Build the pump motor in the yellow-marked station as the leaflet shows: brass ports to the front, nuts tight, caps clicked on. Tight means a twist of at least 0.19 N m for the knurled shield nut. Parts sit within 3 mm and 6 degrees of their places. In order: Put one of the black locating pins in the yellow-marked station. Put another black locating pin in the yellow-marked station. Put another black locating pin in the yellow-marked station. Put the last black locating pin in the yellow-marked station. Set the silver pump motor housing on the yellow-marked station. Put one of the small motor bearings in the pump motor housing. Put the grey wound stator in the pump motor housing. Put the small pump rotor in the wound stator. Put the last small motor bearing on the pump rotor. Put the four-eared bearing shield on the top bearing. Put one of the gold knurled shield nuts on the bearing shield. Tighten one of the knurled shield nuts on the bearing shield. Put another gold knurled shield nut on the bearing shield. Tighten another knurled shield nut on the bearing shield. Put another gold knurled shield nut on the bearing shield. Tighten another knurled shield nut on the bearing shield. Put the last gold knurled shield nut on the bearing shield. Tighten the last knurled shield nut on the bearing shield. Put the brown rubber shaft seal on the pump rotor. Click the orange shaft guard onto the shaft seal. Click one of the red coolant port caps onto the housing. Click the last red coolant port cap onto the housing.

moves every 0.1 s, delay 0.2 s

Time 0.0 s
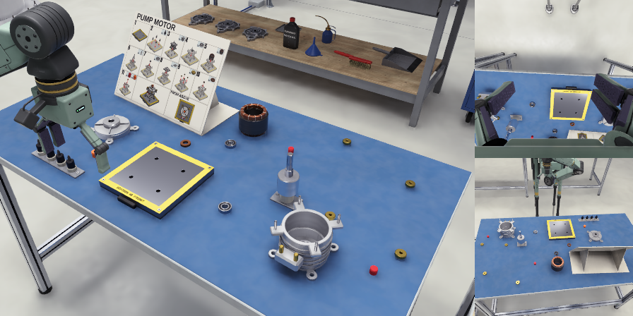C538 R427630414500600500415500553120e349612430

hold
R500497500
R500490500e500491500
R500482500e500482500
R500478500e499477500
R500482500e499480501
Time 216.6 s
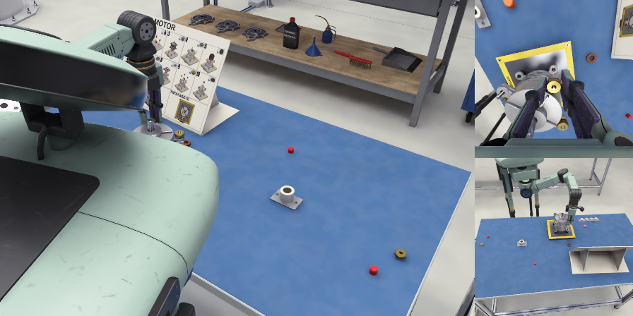C538 R440664504500600500573500569024e391618429

R501500500500508500500
R501500500500516500500
R501500500500520500500
R501499500500520500500
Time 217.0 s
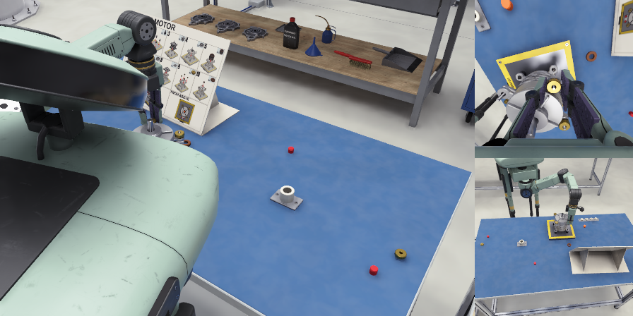C538 R440664504500600500577500563024e391619429

R501499500500513500500
hold
hold
hold
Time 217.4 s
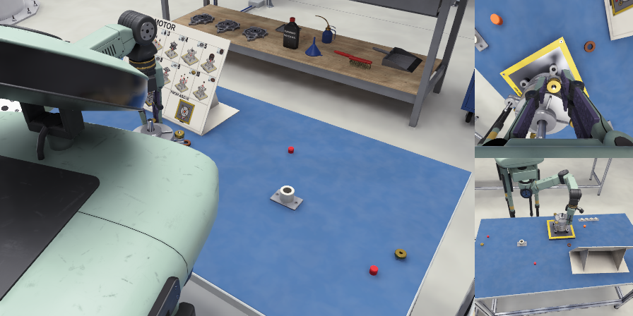C538 R441664504500600500589500545024e391621430

hold
R500500500500508500500
R501500500500514500500
R501500500500512500500
hold
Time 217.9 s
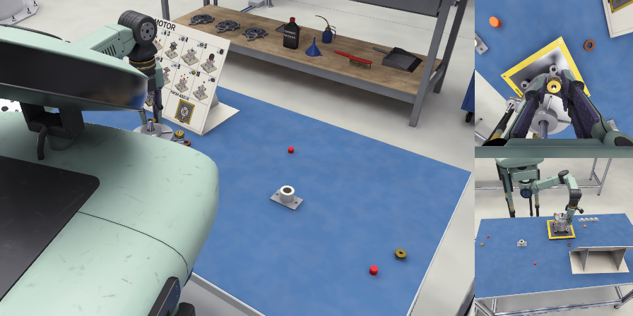C538 R441664504500600500592500539024e391621430

hold
R500499501500504500500
R500499501500508500500
hold
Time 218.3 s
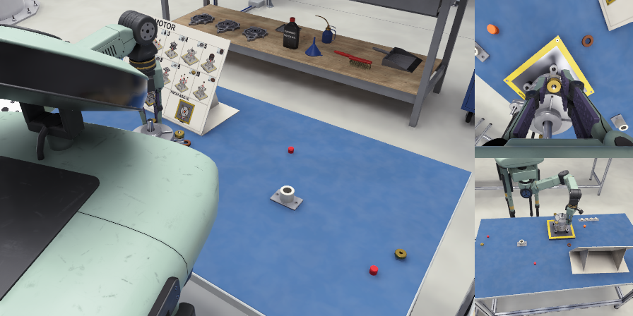C538 R441664504500600500595500532024e391622431

hold
hold
R500500501500501500515
R500500501500501500507
hold
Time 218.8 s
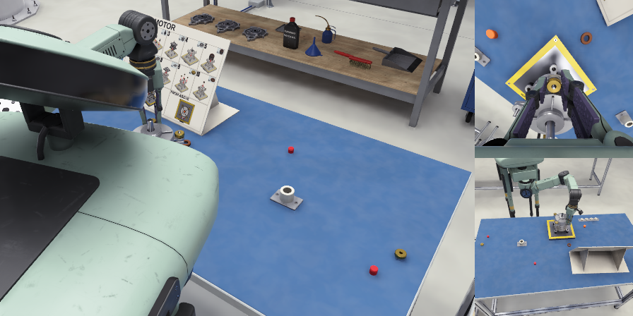C538 R441664504500600500597500525023e391622431

R500500500
R500500499501494500500
R499500499500485500500
R499500500500479500500
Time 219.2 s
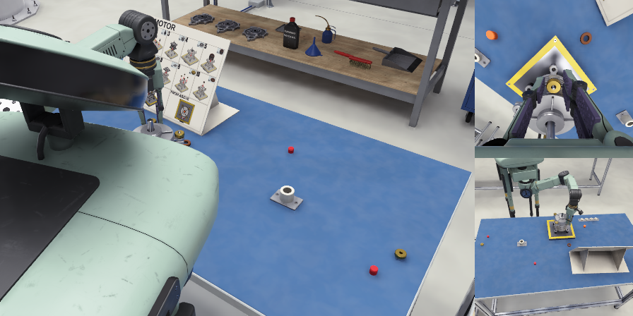C538 R441664504500600500597500525031e391622431

R499499500500477500500
R499500499500477500500
R499500499500477500500
R499500500500481500500
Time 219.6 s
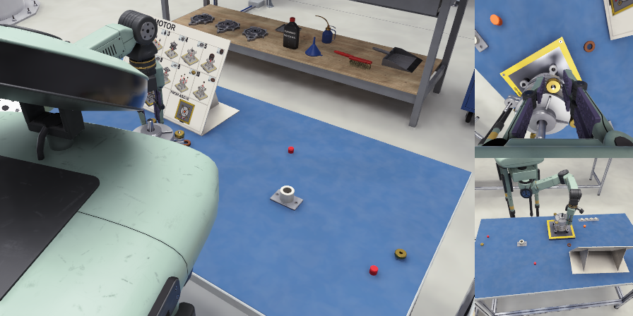C538 R441664504500600500587500549031e391620430

hold
R500500500500498500481
hold
hold
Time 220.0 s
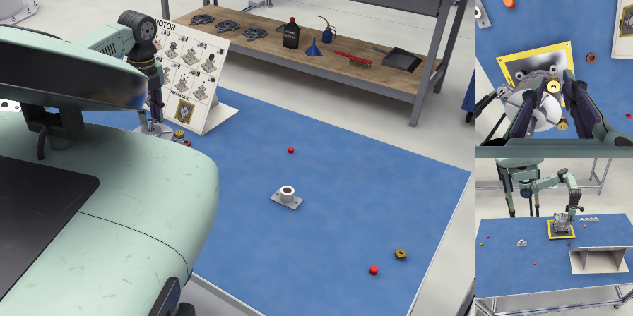C538 R440664504500600500573500569030e392618429

hold
hold
hold
R500500500500504500500
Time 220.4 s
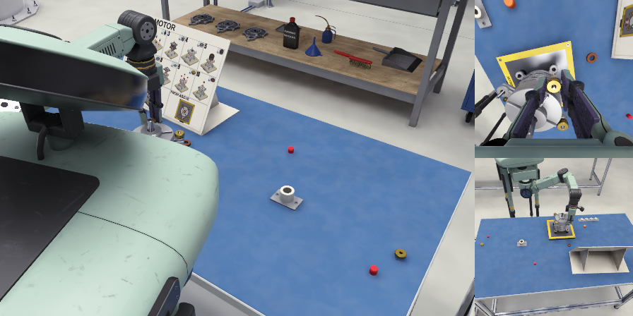C538 R440664503500600500573500569024e392618429

R501500500500512500500
R501500501500519500500
R501500501500521500500
R501500501500517499500
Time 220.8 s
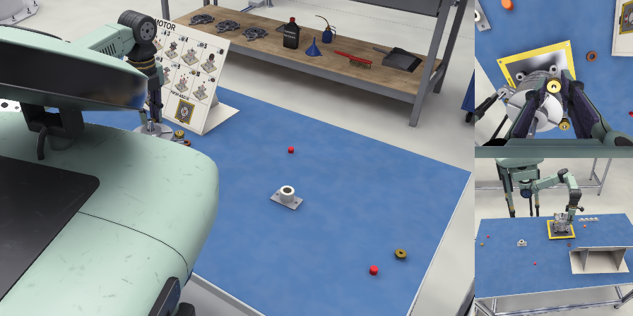C538 R440664504500600500577500564024e392618429

R501500500500509499500
R500500500
hold
R500500500500501500500
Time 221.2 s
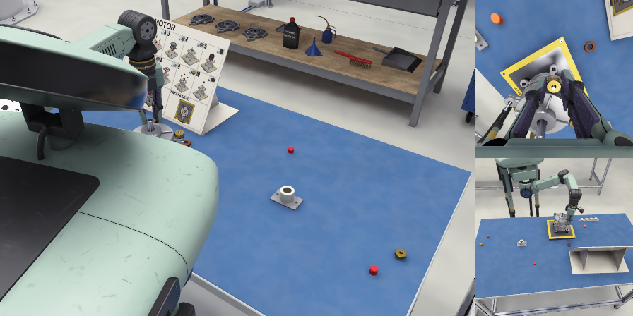C538 R441664504500600500589500546024e391620430

hold
hold
R500500500500501500515
R500500500500501500507
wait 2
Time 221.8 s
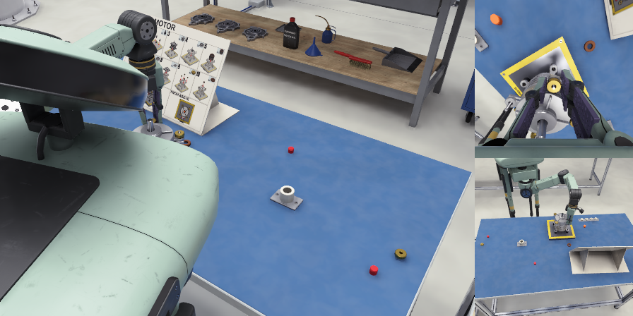C538 R441664504500600500589500545026e391620430

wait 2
R500491500
R501482499
R507474496501502500500
R514474492500504500500
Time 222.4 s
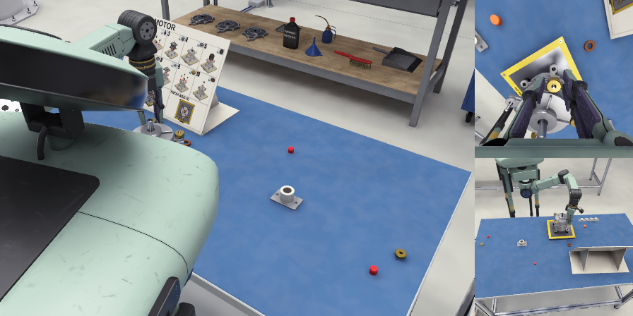C538 R441663504500600500590500544031e391620430

R521481488500506500500
R525491486500507500500
R527496484500508500500
R529497483500508500504
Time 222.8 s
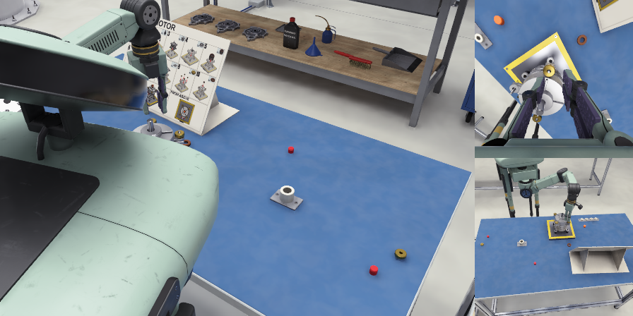C538 R446653501500600500592500540031e394615430

R536499479500510500500
R545502474499513500500e511500510
R550504471499515500497e514500513
R550506471500515500500e516502516
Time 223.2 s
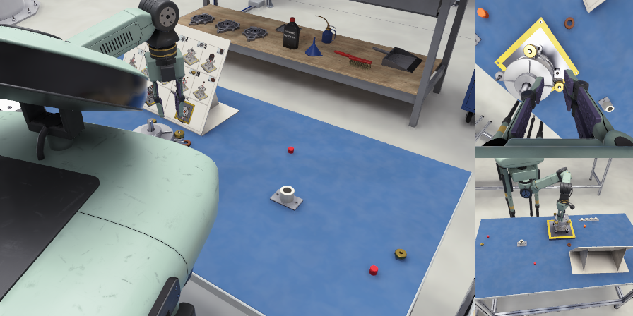C538 R458652494500600501596500528035e397613431

R549507471500514500500e518511523
R549508471500514499500e520514525
R550510472499515499500
R548510472499514500500
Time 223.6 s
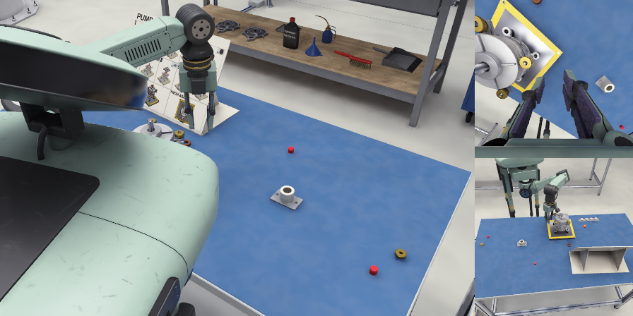C538 R479654482499600501600501508032e403615438

R550511471500514500500
R549511472500514499504
R549512472499515499500
R548512471499514499500e539509520
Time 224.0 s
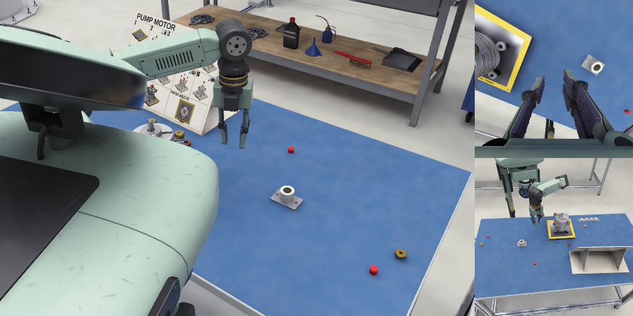C538 R499658470499600501599501487032e415616446

R548512471500514499500e542511519
R549513471500514499500e545508516
R549514472500514500500e547503511
R549514472500514500500e548503508
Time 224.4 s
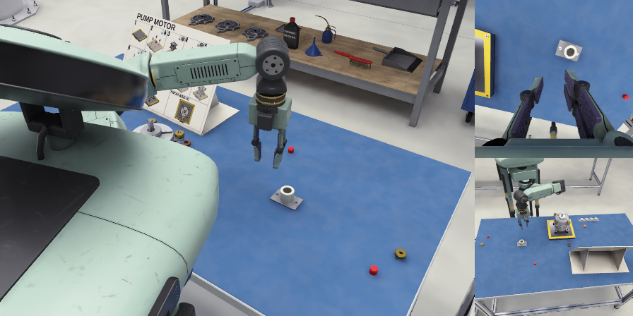C538 R519663459500600500594500467036e431618454

R548515472500514499503e548506506
R548514472500514499500
R548515472500514499500
R548515472500515499497
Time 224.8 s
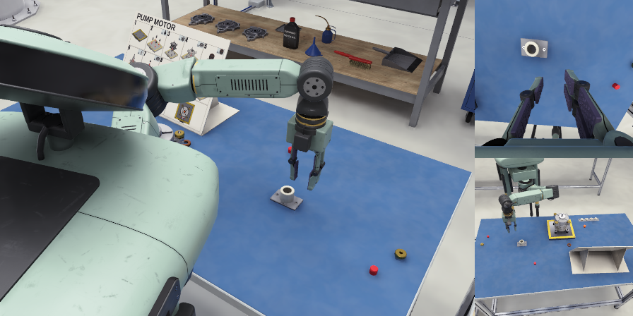C538 R540669447499600500586501449036e451620458

R547516473500514499500
R549516472500514499500
R549517472500514499500
R547517473500514499500
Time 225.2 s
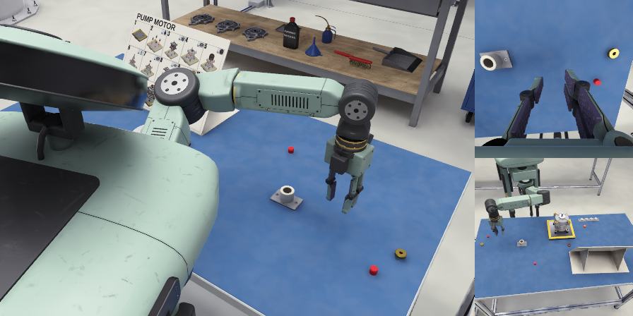C538 R559675436499600500574500432036e472623457

R545518475500513499500
R541518477500512499500
R532516482501509499500
R521512489501506499500
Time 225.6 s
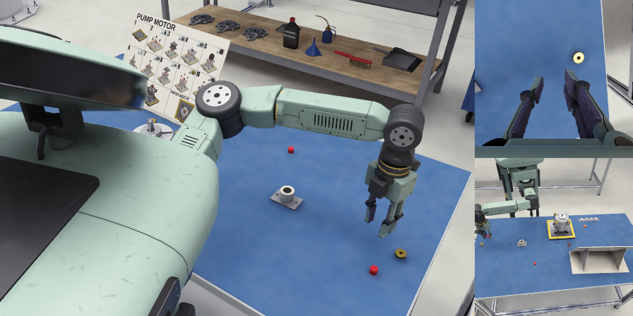C538 R579682424499600500559500419036e493628451

R511506495
hold
hold
hold
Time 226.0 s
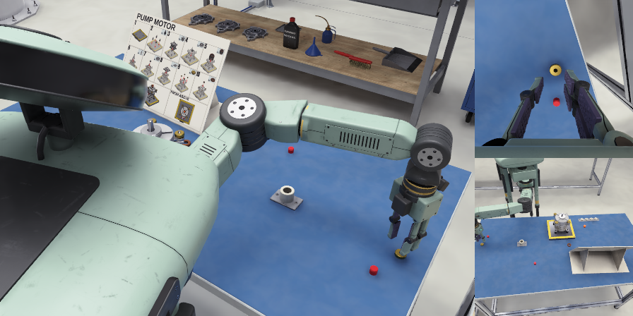C538 R589688419499600500551501414036e503631446

hold
hold
hold
R500505500
R501511500
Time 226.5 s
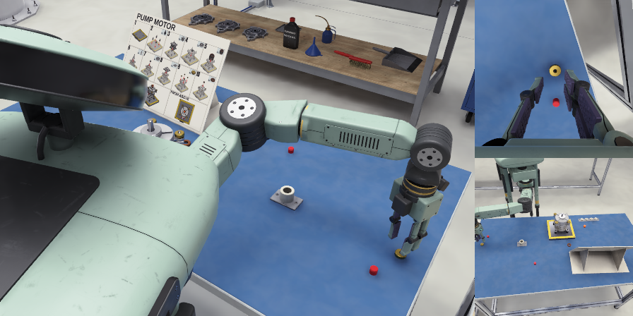C538 R589687419500600501551500414036e503631446

R502519500
R502522499
R501520499
R501514499
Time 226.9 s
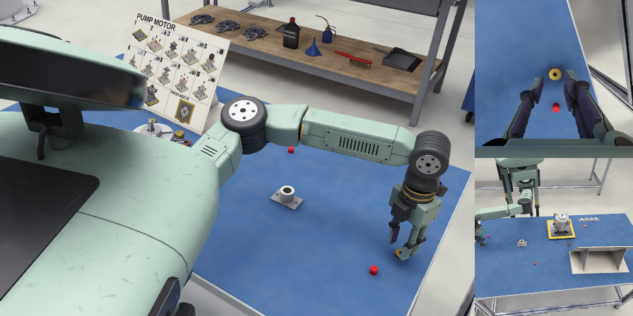C538 R589693419500600501551501414036e504633447

R500508500
R500503500
hold
R500500500499500500476
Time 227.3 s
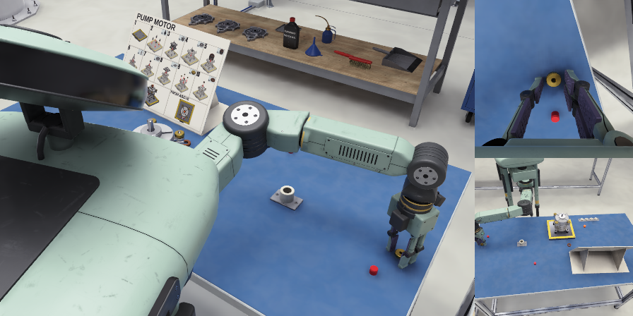C538 R590698419500600501551501414036e504636447

hold
R500500500500500500500
hold
hold
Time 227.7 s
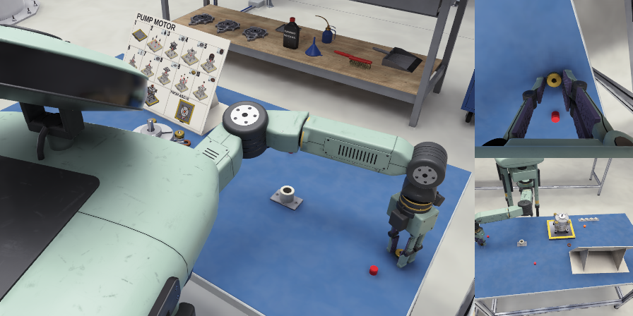C538 R590698419500600500551500414026e504636447

hold
hold
hold
R498494501
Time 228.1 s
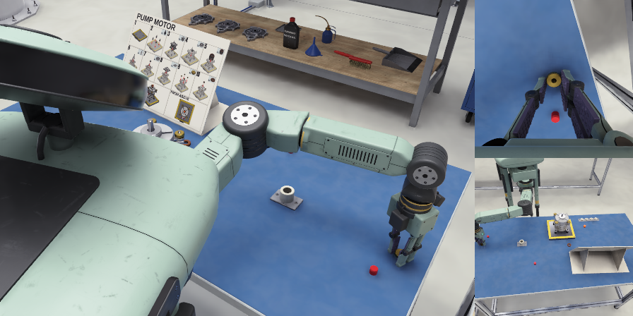C538 R590698419500600500551500414024e504636447

R493488502500501500500
R481483504
R467482507500502500500
R455480511500503500500
R449480512499504501500e454491520
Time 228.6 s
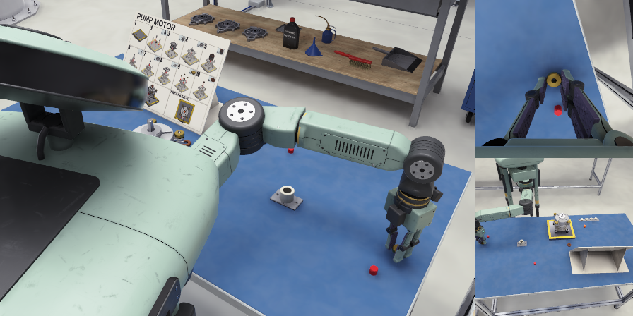C538 R586694419500600500550500413024e501634449

R446480513499504501500
R445482514500504501500
R445482515500504501500
R446482515499504501500
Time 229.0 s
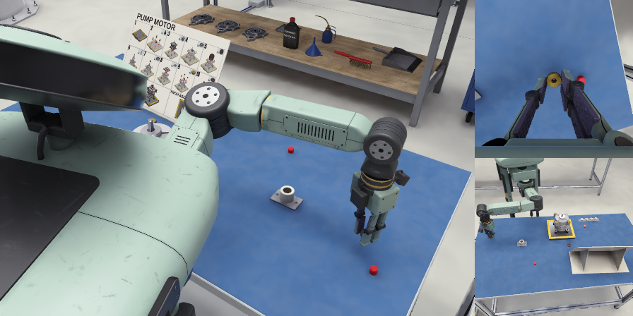C538 R567686424501600500546500411024e482629457

R445482517500504501500
R445483517500504501500
R446484517500504502500e445503501
R446484518499504502500
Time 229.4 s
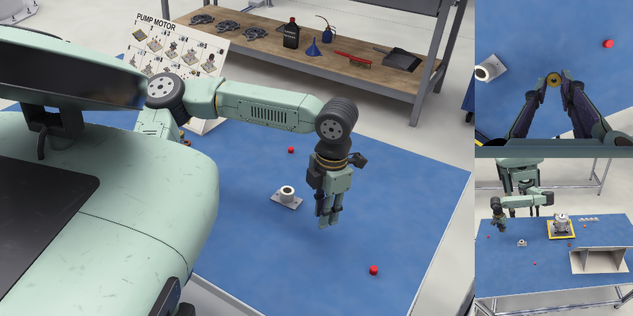C538 R544679430501600500541500409024e459626460

R446484519499504501500
R445484520500504501500
R446485520500504501500
R447485520500504501500e445498479
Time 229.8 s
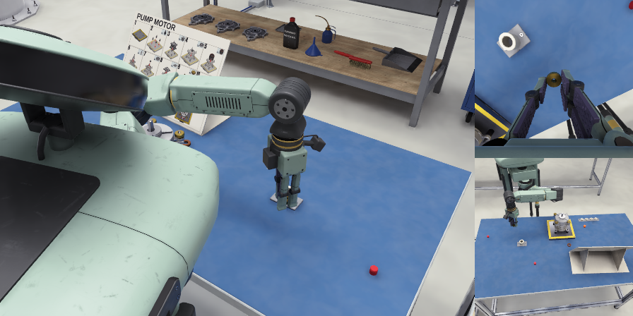C538 R522672437501600500535500406024e436628459

R448485521500504501500e446493473
R447485522500504501500e448490467
R447486523499504501500e452496467
R447485524500504501500e455493463
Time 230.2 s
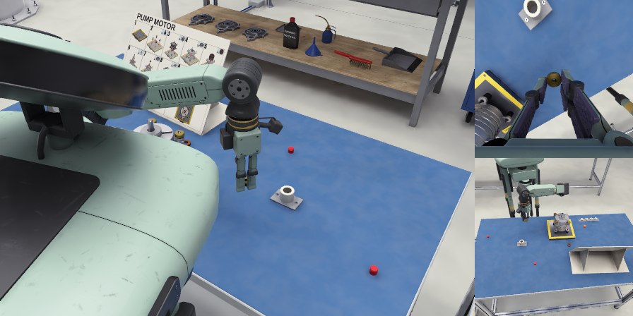C538 R500666445501600501530500405024e412628451

R448486523500504501500e461496465
R447486524500504501500e465493462
R448487526500504500500e469490460
R448488526500504500500e475490463
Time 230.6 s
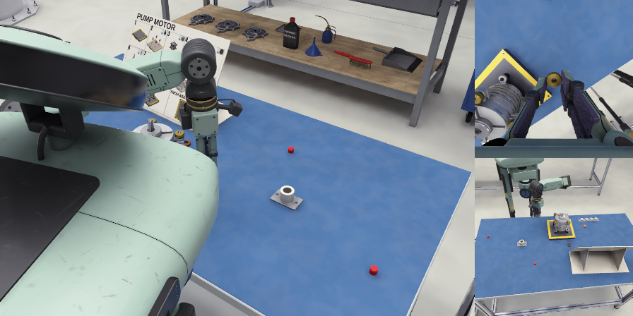C538 R478660454500600500524500403024e394626436

R449488526501504501500e480498471
R449489527501504501500e485495473
R449490528500504501500e488497478
R448491528500504501500e491493479
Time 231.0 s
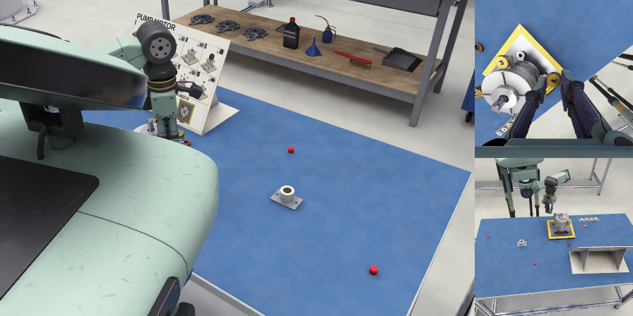C538 R457655464501600500519500402024e383624422

R451494528501504501500e494494483
R455497527501504501500e495498489
R466502521
R478507514500502500500
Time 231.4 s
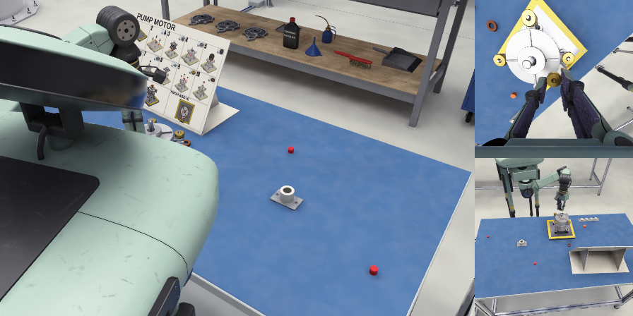C538 R436651476500600500513500401024e379622413

R490506507
hold
hold
hold
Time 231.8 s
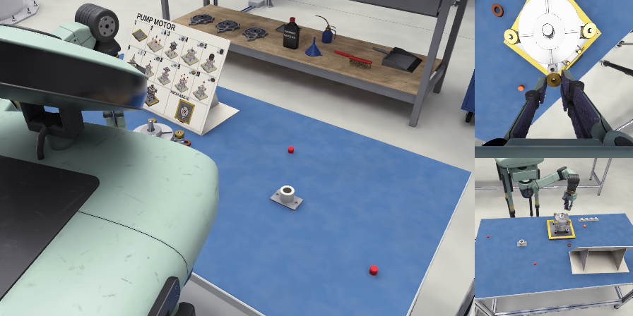C538 R425653482501600500509500400024e377624412

hold
R501500501
R501501502
R501502502
R500503501
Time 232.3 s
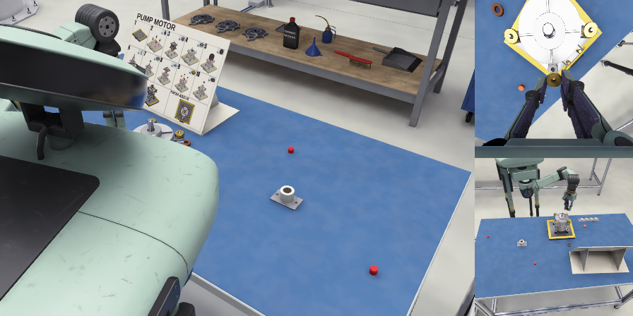C538 R425653482500600500510500400024e377624412

R500504500
R500505500
R500506500
R500505500
